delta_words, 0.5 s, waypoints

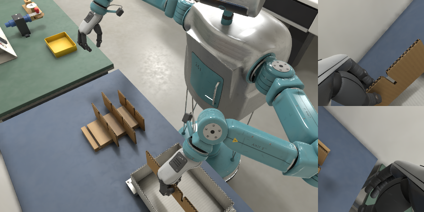R -267 598 815, 0 100 0, -80 0 -60, 25, tips 15 27 124, 21 67 125, 4 67 125. L 36 645 254, 4 100 -7, 81 1 58, 1, tips 15 -37 124, 20 -54 125, 4 -54 125. Base. Camera 811, 0 77 64, 100 0 0

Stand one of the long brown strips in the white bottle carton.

R right 0 open 1t500500500i500500500m500500500 L left 1 down 49 tipaway 2 tipleft 2 close 1t501490496i500507497m500504499 B500500500
